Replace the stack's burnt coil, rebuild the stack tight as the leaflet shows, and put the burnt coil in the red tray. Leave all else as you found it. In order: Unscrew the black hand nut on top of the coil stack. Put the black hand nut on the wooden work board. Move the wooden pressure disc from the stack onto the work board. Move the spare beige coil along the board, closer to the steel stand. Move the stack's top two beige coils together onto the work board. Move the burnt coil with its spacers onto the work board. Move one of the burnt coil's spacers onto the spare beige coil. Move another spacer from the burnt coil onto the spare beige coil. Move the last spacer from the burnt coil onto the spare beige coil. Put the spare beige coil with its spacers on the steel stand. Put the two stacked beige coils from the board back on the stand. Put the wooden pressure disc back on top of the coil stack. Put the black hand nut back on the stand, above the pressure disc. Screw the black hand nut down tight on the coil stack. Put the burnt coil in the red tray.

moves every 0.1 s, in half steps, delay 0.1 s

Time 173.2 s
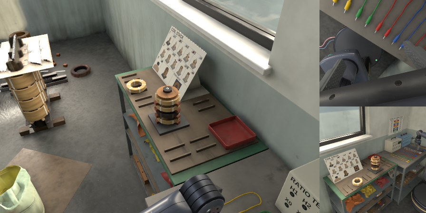C539 R519671319500600500596500471110e444625284

hold
R500496500
R500490500e500490500
R500482500e500480500
R500472500e500470500
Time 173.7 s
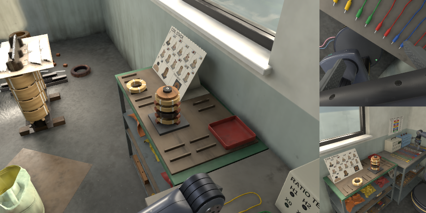C539 R519670319500600500596500471110e444625284

R500464500e500464500
R500456500e500460500
R500448500e501458502
R500450500e500458500
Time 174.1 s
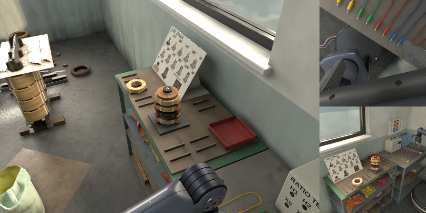C539 R519661319500600500596500471110e444617284

R500458500e500458500
R500456500e500458500
R500458500e500458500
R500458500e500458500
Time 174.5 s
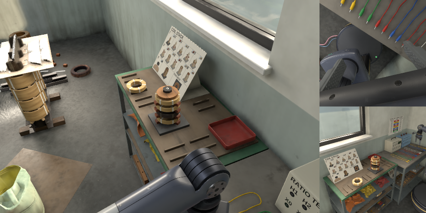C539 R519651319500600500596500471110e444608284

R500458500e500458500
R500460500e500458500
R500458500e500458500
R499460498e500458500
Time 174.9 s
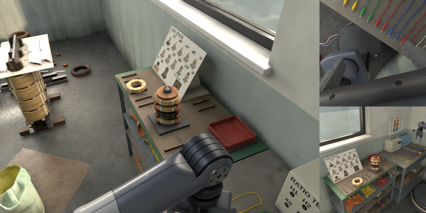C539 R519642319500600500596500471110e444599284

R499458498e500460500
R500458500e500458500
R500458500e500458500
R500458500e500458500
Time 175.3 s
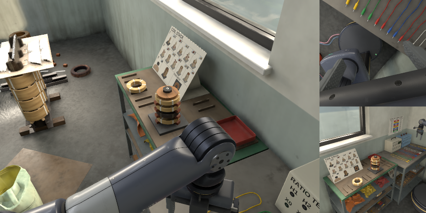C539 R519634319500600500596500471110e444590284

R500458500e500460500
R500458500e500460500
R500462500e500460500
R502462499e500460500
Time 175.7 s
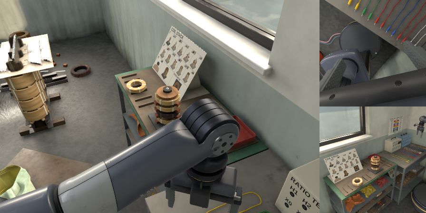C539 R519624319500600500596500471110e444581284

R502460499e500460500
R500458500e500458500
R500458500e500458500
R500462500e500460500
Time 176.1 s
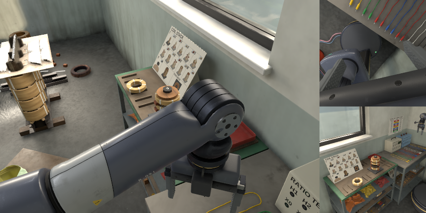C539 R519615319500600500596500471110e444572284

R500466500e499460498
R500476500e497464500
R499486498e499478498
hold
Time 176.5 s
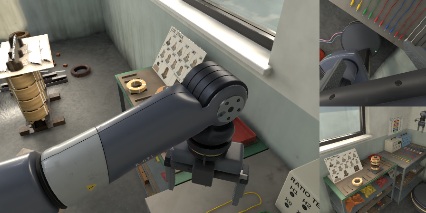C539 R519609319500600500596500471110e444563284

R500498500
hold
hold
B501501499
B503504496
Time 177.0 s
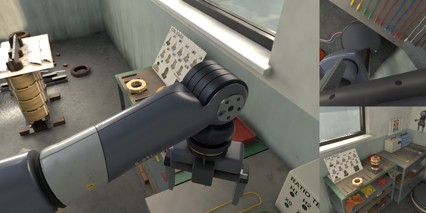C539 R519608319500600500596500471110e444563284

B506509491
B510515486
B515521481
B519526476
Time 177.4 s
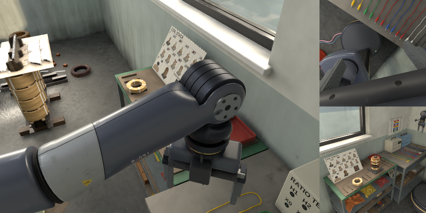C539 R518608320500600500595500468110e442562288

B523531471
B526536466
B529539462
B532544458
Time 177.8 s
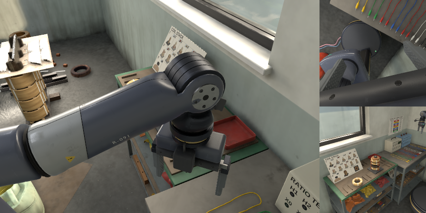C539 R512608326500600500592500460110e434562300

R500500503 B535547455
B538550452
B541553449
B541554448
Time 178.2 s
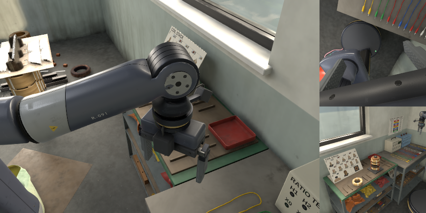C539 R505608336500600500585500448110e423562321

B543557445
B543557445
B545558443
B544557444
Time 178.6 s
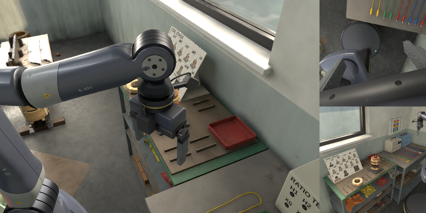C539 R498608349500600500576500435110e415562348

B543556446
B543557445
B543556446
B540552450
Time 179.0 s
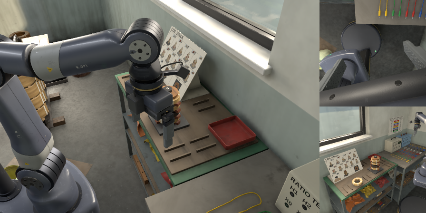C539 R493608364500600500564500423110e411562376

B537549453
B535548454
B532543459
B529539463
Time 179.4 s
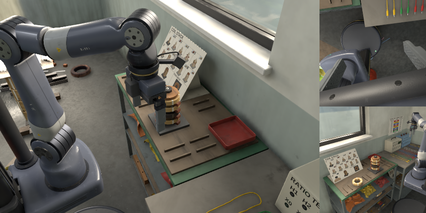C539 R491608376500600500553500415110e412562401

B526535466
B523531470
B518525476
B514520481
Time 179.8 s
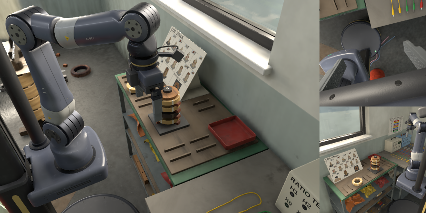C539 R491608387500600500543500410110e414562419

B511515486
B507510491
B503505495
hold
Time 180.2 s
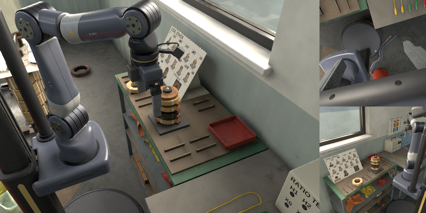C539 R491608391500600500539500408110e416562426

hold
hold
hold
R503506523500508500500
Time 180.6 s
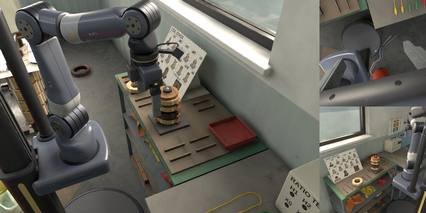C539 R491608391500600500538500408110e416562427

R509516551500516500500
R513524580500524500500
R515532602500530500500
R515532609500534500500
